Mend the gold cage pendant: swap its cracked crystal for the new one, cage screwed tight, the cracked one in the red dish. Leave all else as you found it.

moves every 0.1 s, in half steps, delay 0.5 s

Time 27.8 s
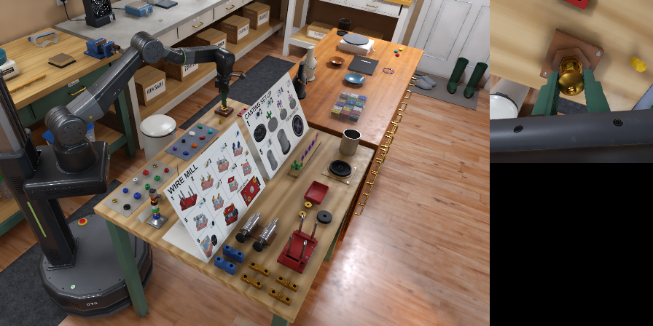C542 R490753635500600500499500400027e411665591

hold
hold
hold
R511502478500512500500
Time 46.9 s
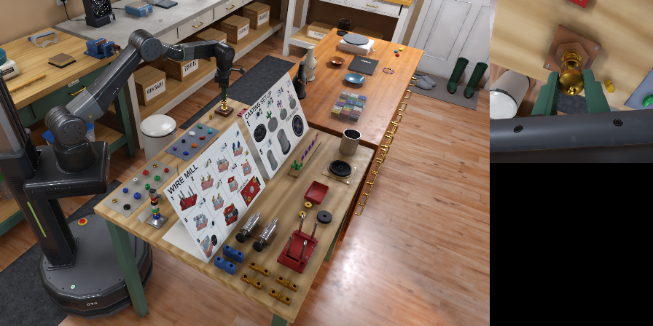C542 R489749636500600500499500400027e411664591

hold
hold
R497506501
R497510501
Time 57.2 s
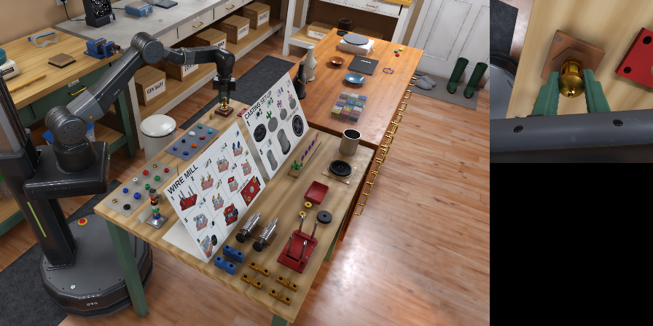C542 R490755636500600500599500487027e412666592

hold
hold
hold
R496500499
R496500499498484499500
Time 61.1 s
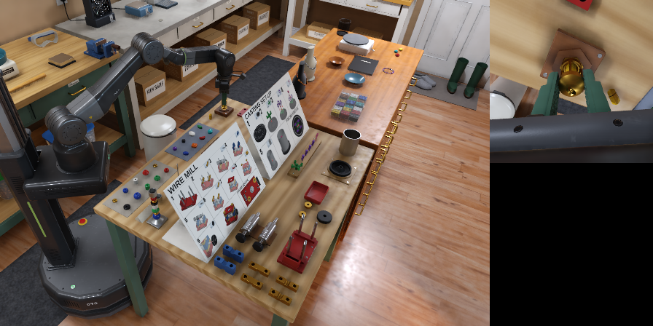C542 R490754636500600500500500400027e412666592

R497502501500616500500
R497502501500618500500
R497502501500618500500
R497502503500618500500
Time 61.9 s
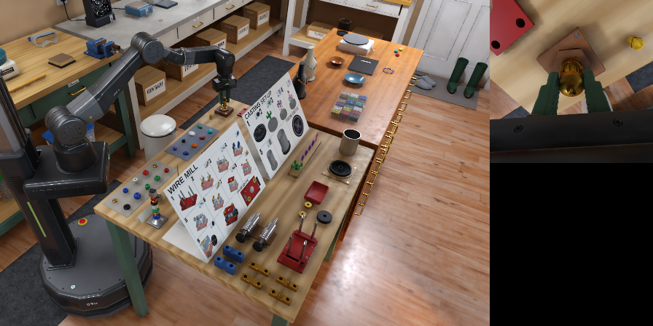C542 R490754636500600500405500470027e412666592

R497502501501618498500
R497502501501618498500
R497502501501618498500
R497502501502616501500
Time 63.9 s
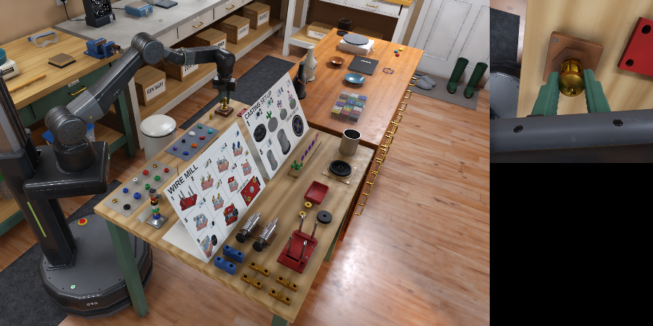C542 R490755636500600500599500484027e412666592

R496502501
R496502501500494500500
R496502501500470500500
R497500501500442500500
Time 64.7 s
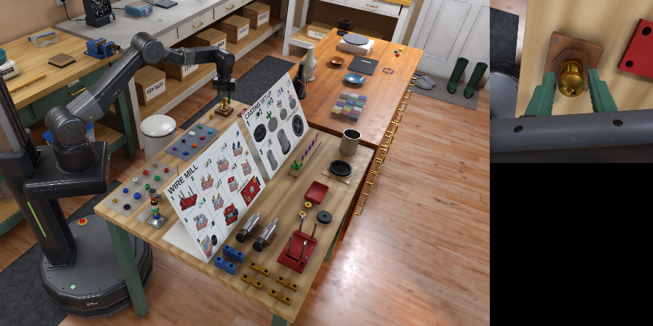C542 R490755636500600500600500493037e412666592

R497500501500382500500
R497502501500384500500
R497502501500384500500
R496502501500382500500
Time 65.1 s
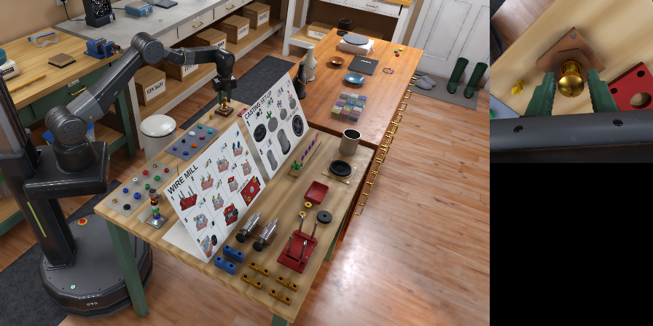C542 R490755636500600500579500561037e412666592

R496502501498382499500
R497500501498384499500
R497500501500384500500
R497502501500382500500
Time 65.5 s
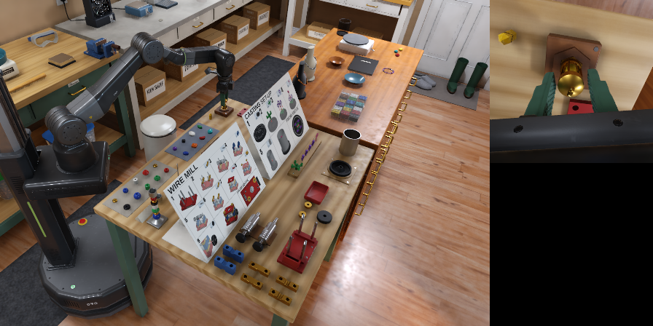C542 R490755636500600500504500600037e412666592

R496502501500382500500
R496500501500382500500
R498500499500384500500
R498500499500384500500
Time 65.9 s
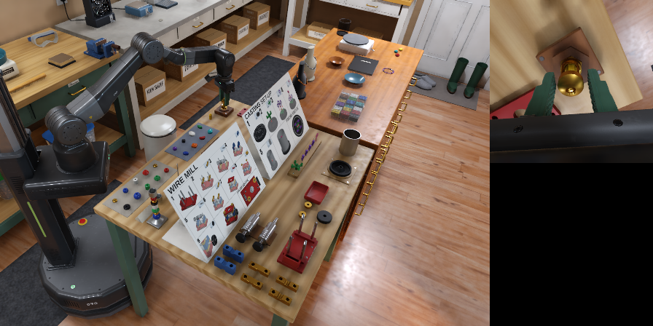C542 R490755636500600500427500568037e412666592

R497502501500382500500
R497502503501382498500
R496502501501384498500
R496500501500386500500
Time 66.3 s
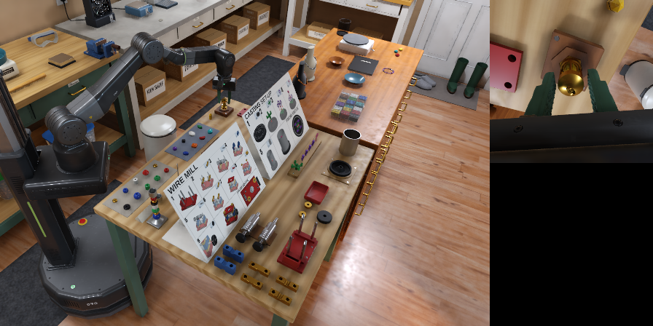C542 R490754636500600500401500487037e412666592

R497500501498402499500
R497502501500424500463
R496502501500456500500
hold
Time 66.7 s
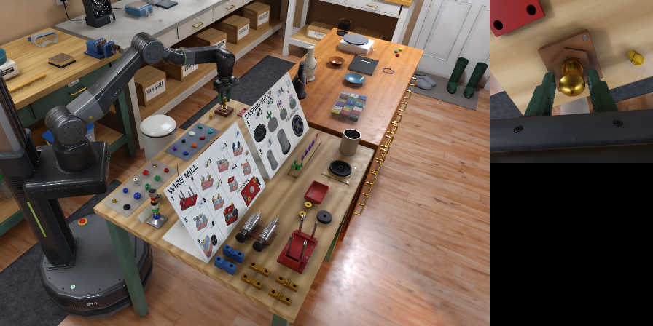C542 R490755636500600500445500416037e412666592

hold
hold
hold
R497502501501504498500
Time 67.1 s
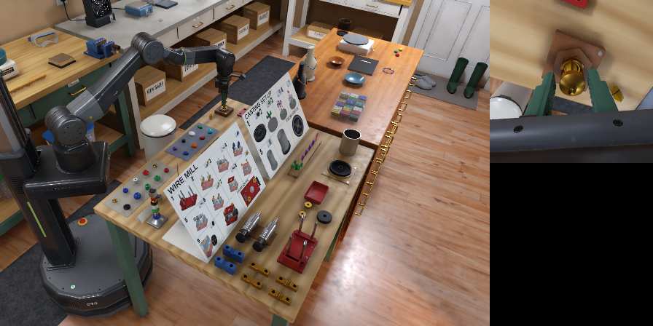C542 R490754636500600500499500400037e412666592

R497502501501528498500
R497502501500556500500
R498502499500582500500
R498502499500602500500
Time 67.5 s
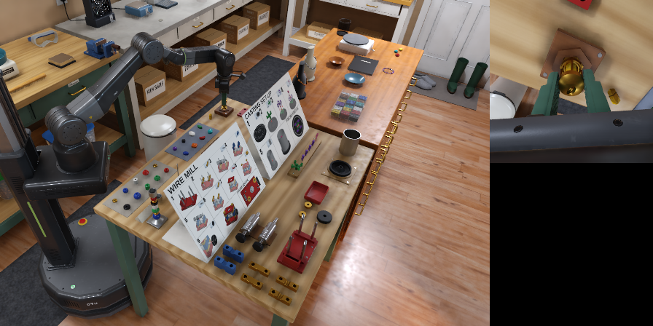C542 R490754636500600500500500400027e412666592

R498502499500610500500
R497502501498610499500
R497502501498610499500
R497502501500612500500
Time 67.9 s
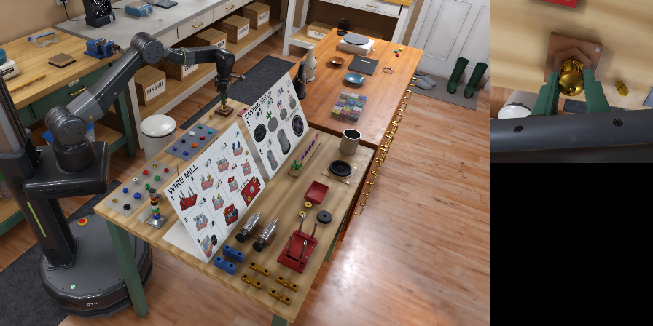C542 R490754636500600500463500407027e412666592

R497502501500612500500
R497502501500612500500
R497502501500612500500
R496502501500612500500
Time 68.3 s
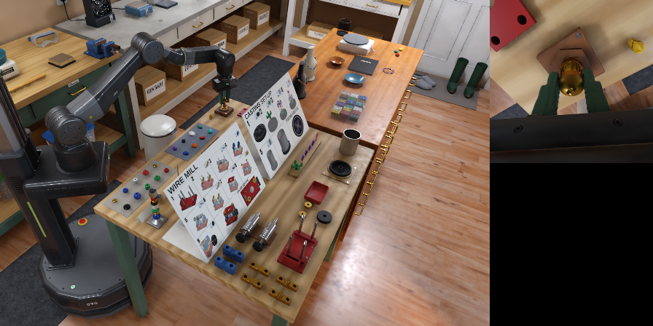C542 R490754636500600500407500463027e412666592

R496502501500610500500
R496502501500610500500
R496502501500612500500
R496502501500612500500
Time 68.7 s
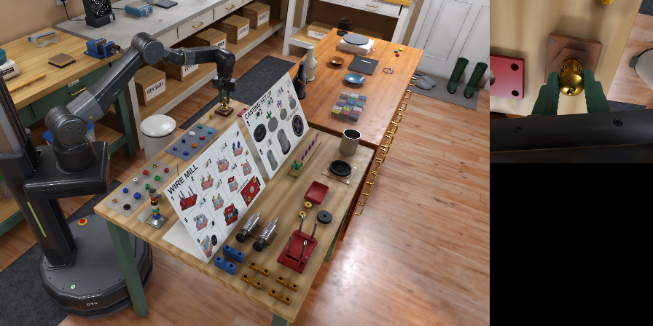C542 R490755636500600500410500544027e412666592

R495502503500612500500
R495502503500610500500
R496502501500610500500
R496502501500612500500
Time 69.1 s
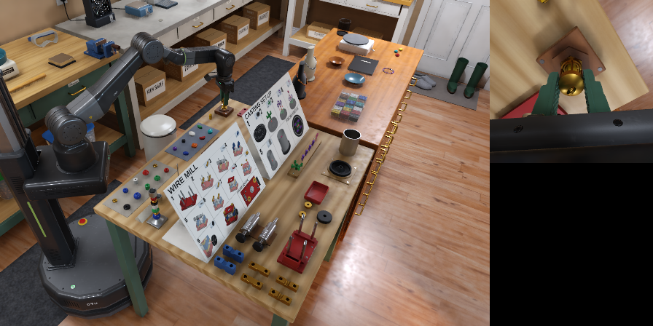C542 R490755636500600500471500596027e412666592

R497502501502612501500
R497502501502608501500
R497502503500594500500
R497502503500578500500
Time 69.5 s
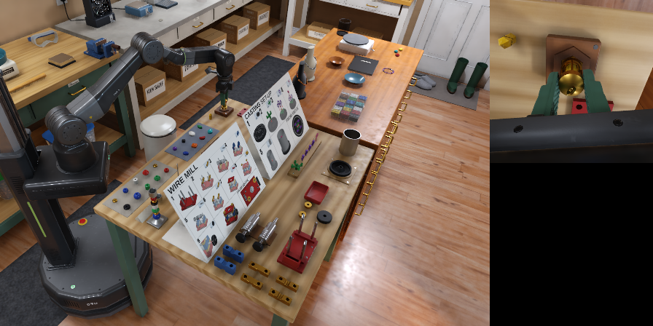C542 R490755636500600500550500586027e412666592

R497502501500570500500
R498502499500564500500
R497502497500542500500
R496502499
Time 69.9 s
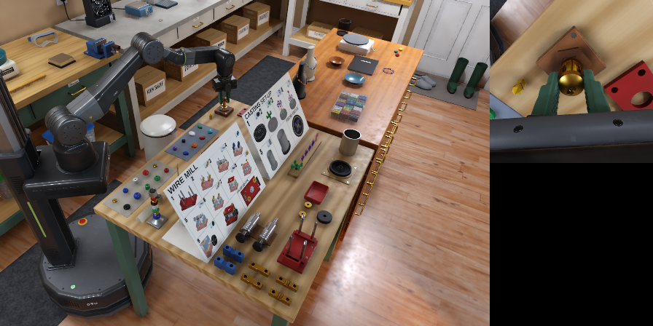C542 R490755636500600500596500527028e412666592

hold
hold
R498502499498502499517
hold
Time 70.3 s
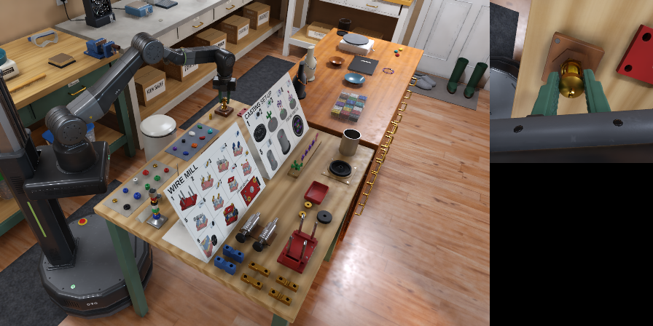C542 R490755636500600501599500485027e412666592

hold
hold
R496502501
hold
R497488503500498500500
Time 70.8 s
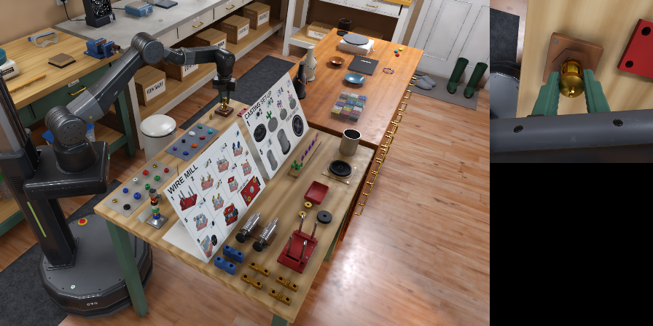C542 R490755636500600500599500484027e412666592

R497464503
R486450491500496500496
R465450470500492500500
R448466451500488500490
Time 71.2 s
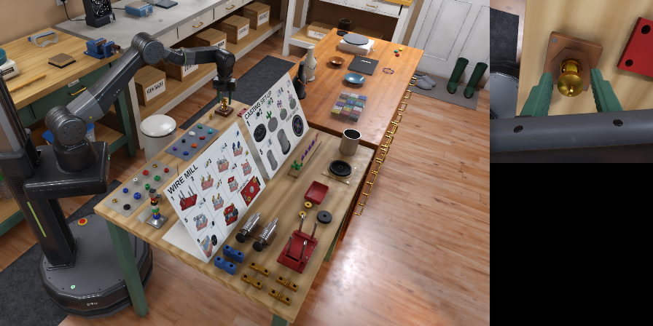C542 R490755636500600500599500484044e412666592

R437488439500486500500
R440510444500488500497
R452522460498490499500
R470532476498494499500
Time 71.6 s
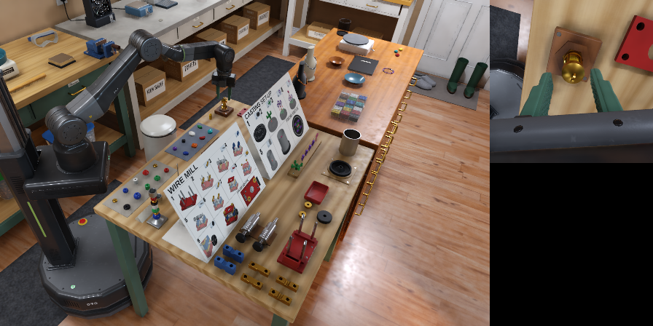C542 R488747634500600500599500486044e411663591

R484540491500496500500
R493540496
R496536501500498500500
R497526501
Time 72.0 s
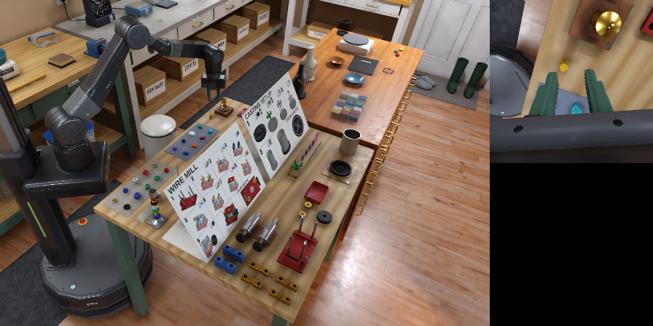C542 R477745622500600501600500495031e402647583

hold
R497504501
hold
hold
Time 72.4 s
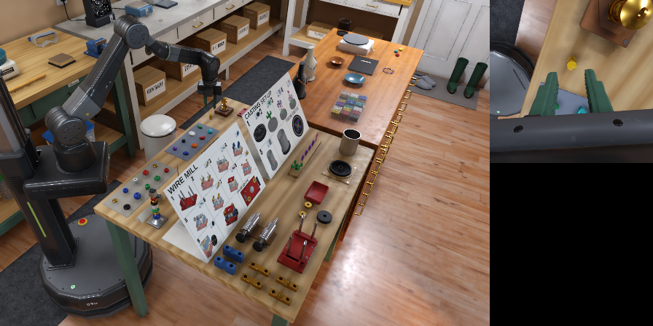C542 R474754620500600500600500498031e402647582

R499516497500500500503
R497532495500500500496
R497538495
R498534499498500499494
R497530501
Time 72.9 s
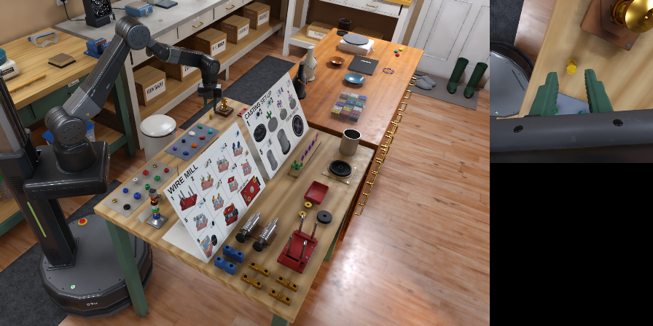C542 R474755620500600500600500499031e403648583

R497524503
R497514501
hold
hold
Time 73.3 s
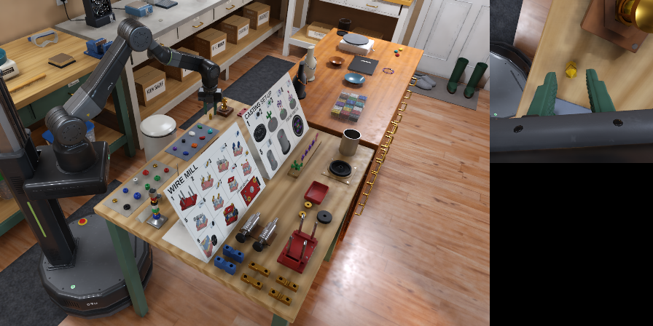C542 R474762619500600500600500499034e405650584

R497500501500500500475
hold
hold
R497502501
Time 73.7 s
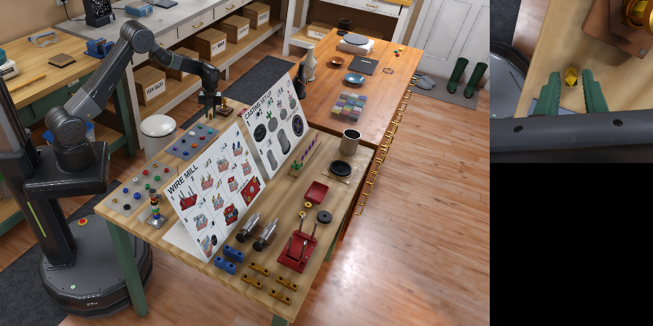C542 R474765619500600500600500499025e406652585

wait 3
R496476499
R494448498500498500500
R492418493
R490402491500498500500
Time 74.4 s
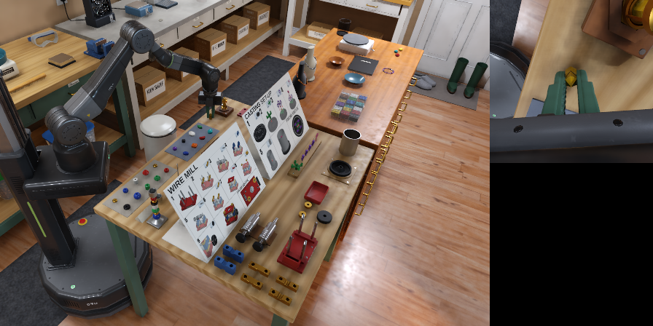C542 R474765619500600500600500499012e406652585

R490386491500496500500
R492378491
R489378482498496499500
R480384464496494501500
R462402434496492501500
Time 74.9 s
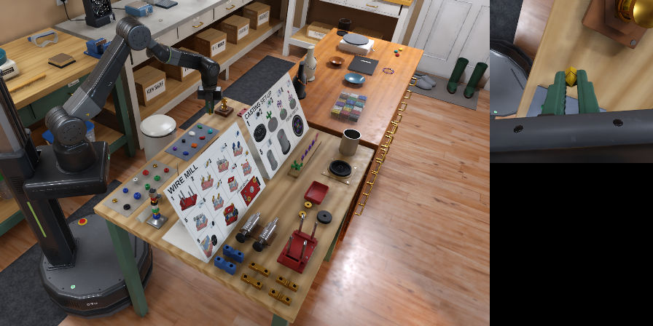C542 R473752618500600500600500500012e400644580

R447426406494492500500
R442448388492492500500
R442464382489490501500
R443470380487490500500
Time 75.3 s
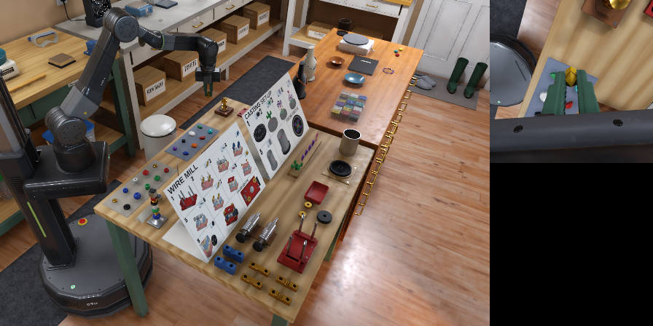C542 R472726614500600500600500503012e392633572

R440470381488490498500
R440468381490492499500
R438466381490492499500
R440466381490490499500
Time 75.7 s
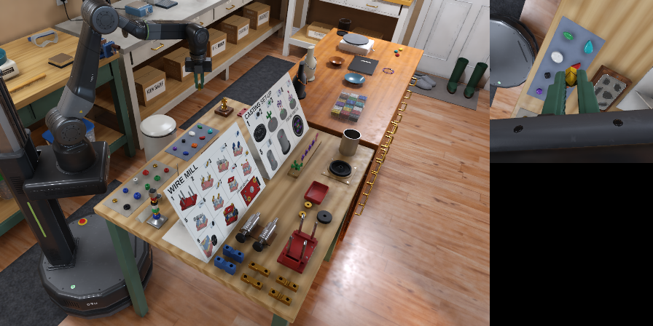C542 R461711593501600496600500509012e378621557

R440468381490490499500
R438468381488490498500
R437470384488490498500
R444472397490492499500
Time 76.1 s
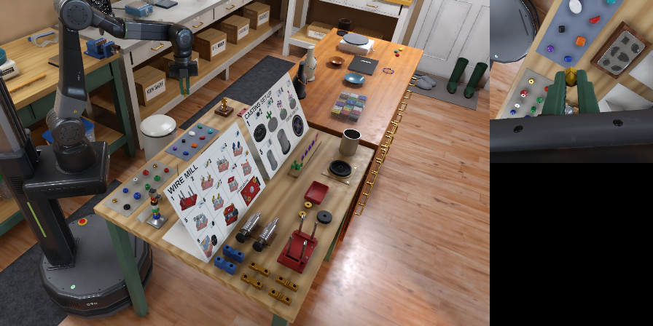C542 R449704568502599489599500516012e362614542

R456476413492494500500
R469484438494496498500
R479492460496496499500
R487496475
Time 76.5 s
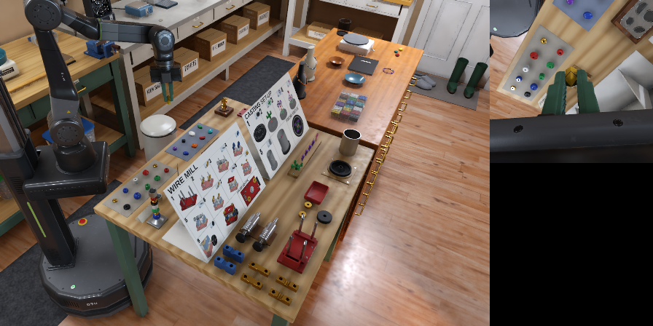C542 R437697542505598482597500524012e344611531

R488498484
R489496488498500499500
R491496489
R494498494498500499500
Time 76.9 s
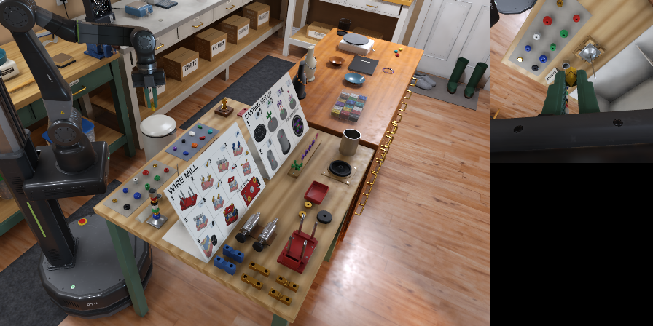C542 R429692525507597479596499528012e333611527

hold
R497502503
hold
hold
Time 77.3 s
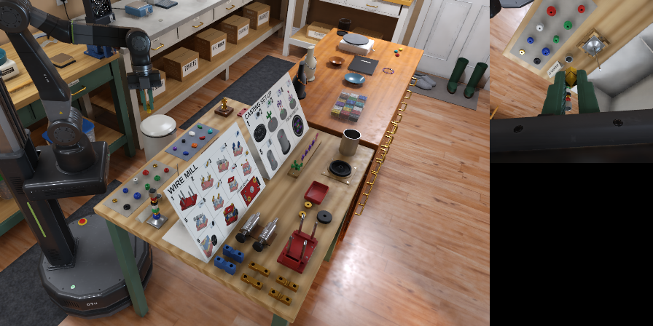C542 R427691521507597477596500529012e331612526

hold
hold
hold
hold
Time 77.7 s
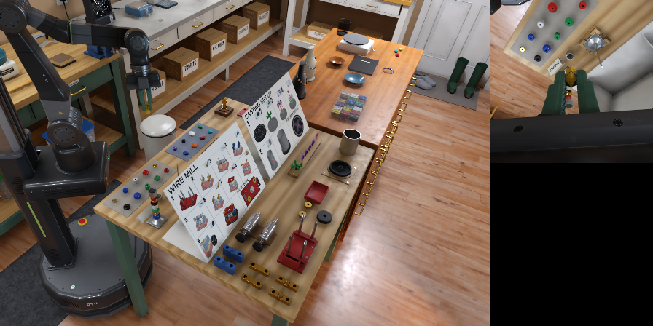C542 R427691520507597477596500529012e331612526

B498499503
B492496510
R495500503 B483492521
B473487533
B465482544
B458478553
B452474561
B447471568
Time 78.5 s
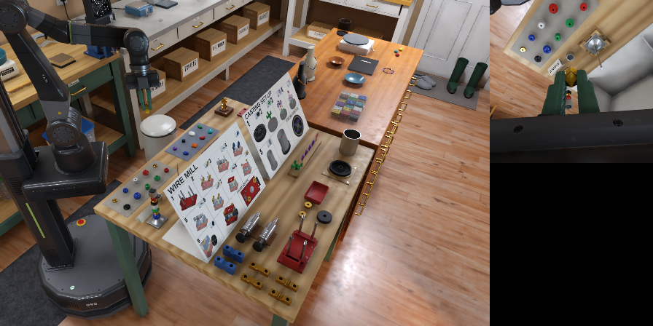C542 R424691521508597477595500532012e328612524

B444469573
B441468576
B440467578
R497502503 B440467578
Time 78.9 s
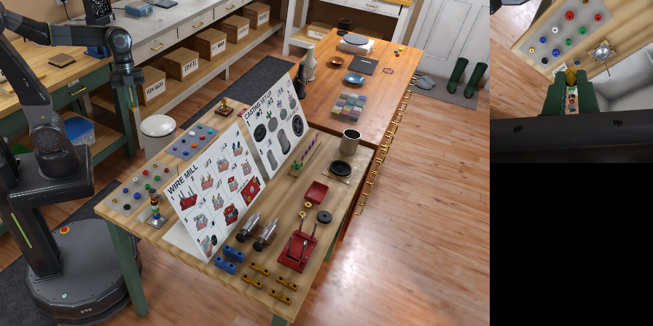C542 R409691523511597479589500546012e313612511

B441468575
B444470571
B449473566
B454476559
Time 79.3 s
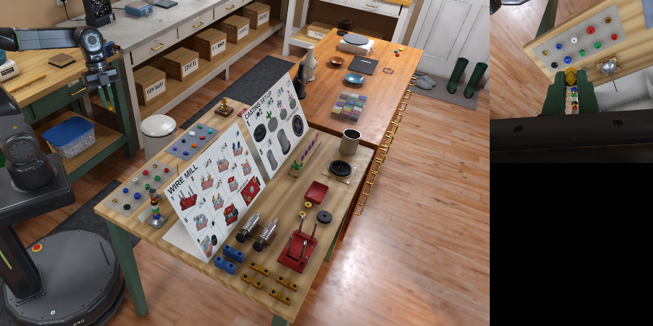C542 R389691522515597481578500562012e300612496

B461479551
B468483541
B477488530
B486493518
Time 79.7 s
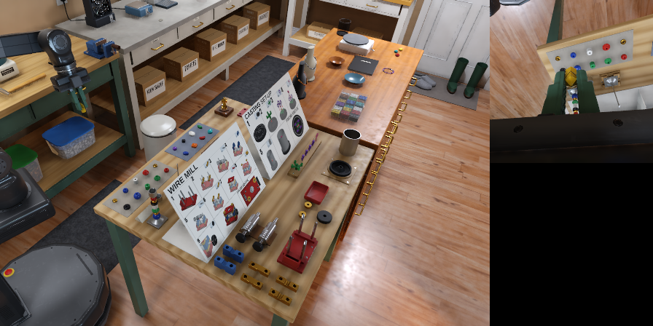C542 R366691516519597485561500579012e286611467

hold
hold
B500500500
B499499501
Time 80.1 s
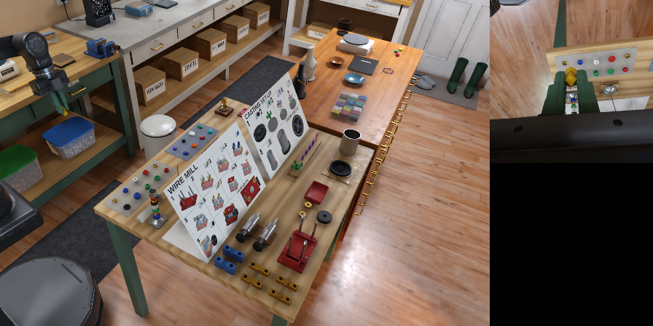C542 R355691510521597488550499586012e282611452

B498497502
B497493502
B496490504
R498502499 B495486505
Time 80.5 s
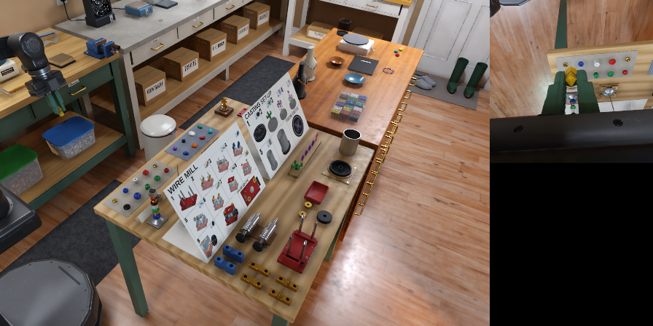C542 R354691511521597488549500587012e282611450

B494483506
B492480507
B491477509
B490473511
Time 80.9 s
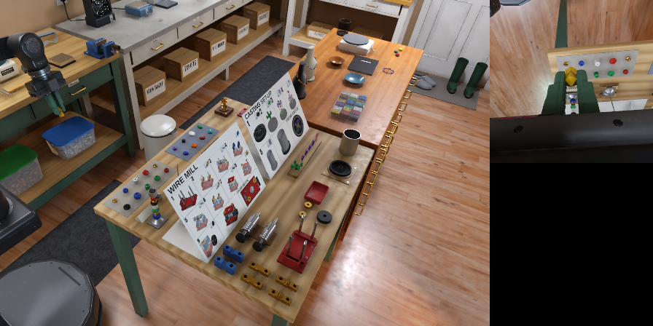C542 R355691508521597489549500587012e283611448

B489470512
B488468512
B486465513
B485461515
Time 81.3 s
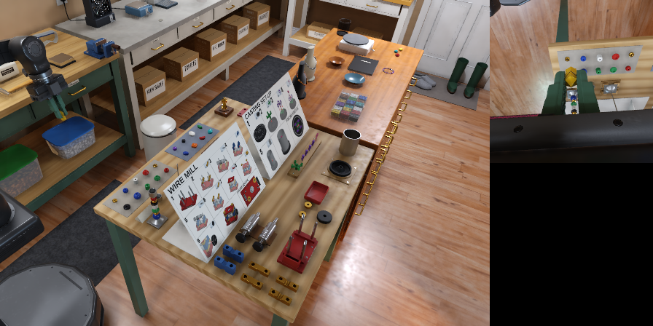C542 R358691504521597489547500588012e287611443

B484458516
B484456517
B483453518
B482451519
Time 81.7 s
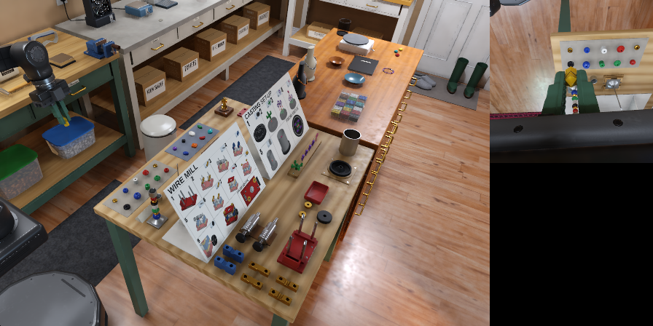C542 R365691494522597490543500590012e297611429

B480448520
B479447521
B480444522
B479441522
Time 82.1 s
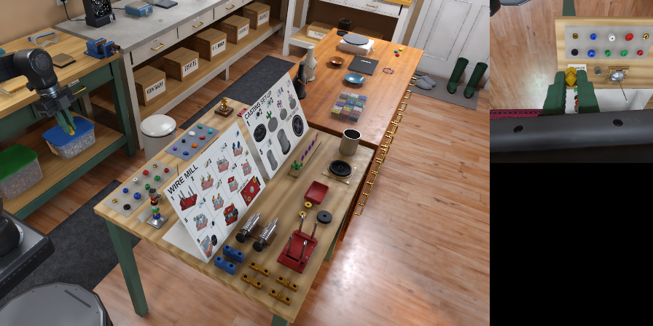C542 R374691482522597491539500592012e310611414

B478439523
B477437524
B476435525
B475434525
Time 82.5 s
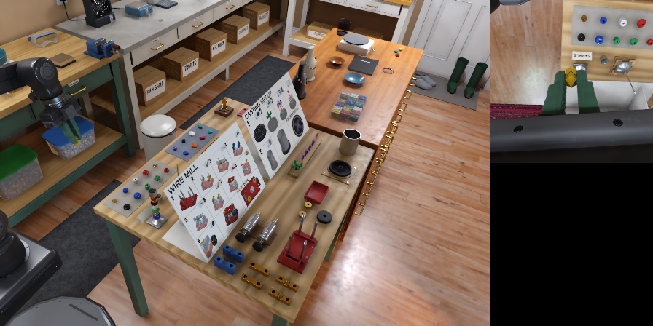C542 R385691468523597492533500594012e326611397

B475433526
B475432526
B475431526
B475430527
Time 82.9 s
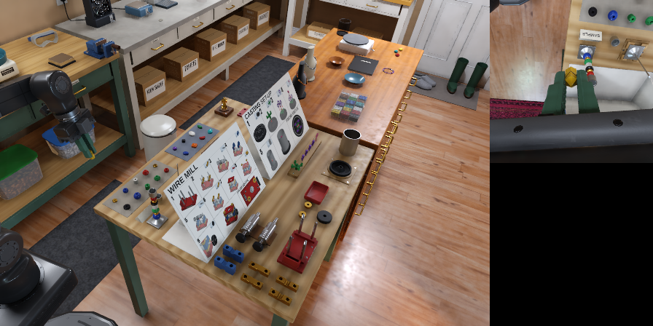C542 R401691453524597494526500597012e346611377

B474428528
B474428528
B474427527
B474427528
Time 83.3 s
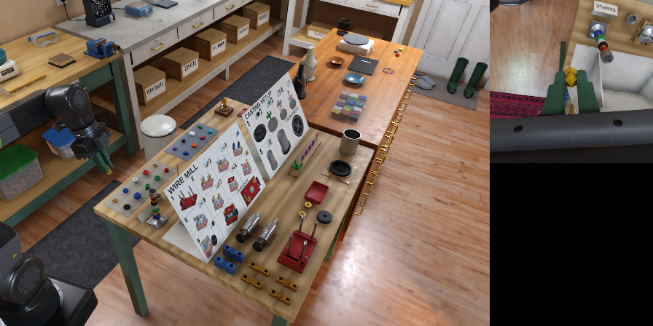C542 R419691437524597496519500598012e370611358

B473427528
B473427528
B473427528
B474428528
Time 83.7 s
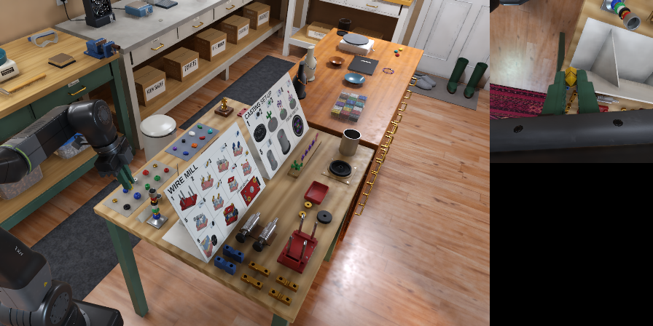C542 R439691423524597498510500599012e396611340

B474428527
B474428527
B474429527
B475430527
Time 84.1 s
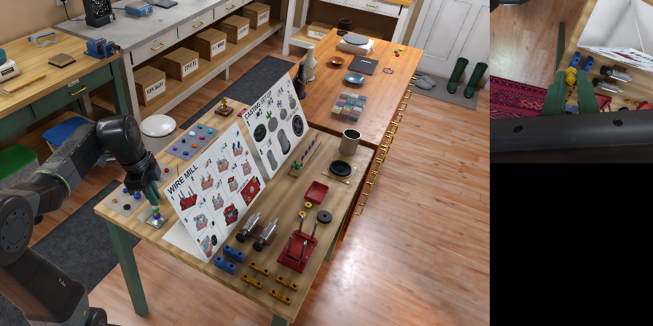C542 R460691409524597500502500600012e425611323

B475431527
B475433526
B476434525
B476435525
